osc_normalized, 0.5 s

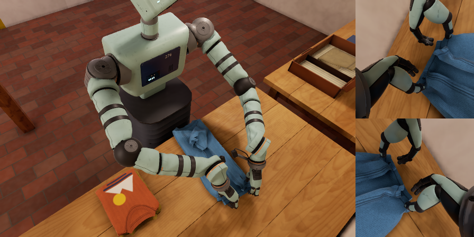R 608 -61 813, -12 -3 -99, 96 24 -12, 31, tips 13 18 104, 18 61 105, 3 61 105. L 625 51 812, -11 6 -99, -86 49 12, 31, tips 12 -17 105, 18 -61 106, 4 -61 105. Base. Camera 744 -400 1713, -49 38 -78, 61 79 0

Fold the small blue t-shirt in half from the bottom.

[0.000, -0.001, -0.076, 0.000, 0.000, 0.000, 0.23, 0.000, 0.000, 0.000, 0.000, 0.000, 0.000, 0.000, 0.000, 0.000, 0.002, 0.000, -0.072, 0.000, 0.000, 0.000, 0.22, 0.000, 0.000, 0.000, 0.000, 0.000, 0.000, 0.000, 0.000, 0.000, 0.000, 0.000, 0.000]
